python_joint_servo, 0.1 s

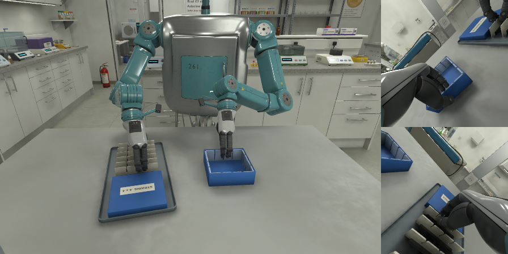R joints 39 22 -31 92 26 -69 13, 582 -159 39, 8 3 -100, 94 32 9, 0, tips 15 41 125, 21 54 125, 4 55 125. L joints 34 18 -51 113 -2 -95 58, 475 88 38, 9 1 -100, -99 -12 -9, 22, tips 15 -28 124, 21 -65 125, 4 -65 125. Torso joints 337. Base. Camera 1146 47 438, -90 -9 -42, -10 99 0
right.servo_j([0.681, 0.376, -0.536, 1.614, 0.455, -1.207, 0.225])
right.gripper.move(0.000)
right.move_thumb(0.015, 0.041, 0.125)
right.move_index(0.021, 0.054, 0.125)
right.move_middle(0.004, 0.055, 0.125)
left.servo_j([0.601, 0.306, -0.886, 1.980, -0.043, -1.663, 1.007])
left.gripper.move(0.022)
left.move_thumb(0.015, -0.028, 0.124)
left.move_index(0.021, -0.065, 0.125)
left.move_middle(0.004, -0.065, 0.125)
torso.move(0.337)
base.move(0.000, 0.000, 0.000)

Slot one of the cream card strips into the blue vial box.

right.servo_j([0.702, 0.380, -0.529, 1.642, 0.467, -1.251, 0.232])
right.move_thumb(0.016, 0.046, 0.122)
right.move_index(0.021, 0.051, 0.124)
right.move_middle(0.004, 0.053, 0.125)
left.servo_j([0.619, 0.296, -0.875, 2.002, -0.031, -1.703, 0.994])
